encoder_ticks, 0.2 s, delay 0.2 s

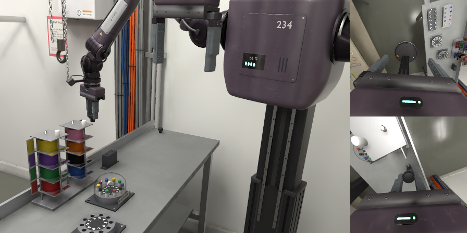R joints -9 122 -67 91 -12 30 -82, 185 -685 1056, 0 -1 -100, -4 -100 1, 30. L joints 159 -4 -136 95 -28 65 -163, 444 -30 1363, 0 0 -100, 0 -100 0, 110. Torso joints 919. Base. Camera 879 317 1424, -74 -61 -29, -65 76 6
1942,3437,1286,3080,1915,2393,1121,30,3862,2003,498,3127,1734,2787,197,110,919,0,0,2048

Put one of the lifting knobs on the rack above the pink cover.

1824,3537,1354,3108,2014,2445,750,0,3864,2005,500,3130,1733,2786,199,110,919,0,0,2048
